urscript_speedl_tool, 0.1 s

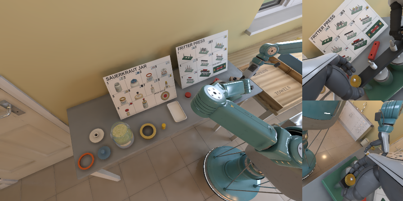R 565 728 592, 1 100 1, -79 1 -61, 46, tips 15 16 124, 21 77 126, 4 77 126. L 379 728 512, 1 100 0, 39 -1 -92, 47, tips 15 -16 124, 21 -78 125, 4 -78 125. Base. Camera 846, -3 84 54, 100 4 0

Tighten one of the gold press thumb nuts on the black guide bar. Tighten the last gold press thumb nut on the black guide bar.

speedl(in_tool([-0.003, -0.010, -0.007, -0.03, 0.02, -1.96]), a=5) # right
rq_move(132) # right
set_thumb([0.000, 0.000, 0.000]) # right
set_index([0.000, 0.000, 0.000]) # right
set_middle([0.000, 0.000, 0.000]) # right
speedl(in_tool([-0.004, -0.004, 0.007, 0.00, 0.04, -1.94]), a=5) # left
rq_move(132) # left
set_thumb([0.000, 0.000, 0.000]) # left
set_index([0.000, 0.000, 0.000]) # left
set_middle([0.000, 0.000, 0.000]) # left
set_base([0.000, 0.000, 0.00])
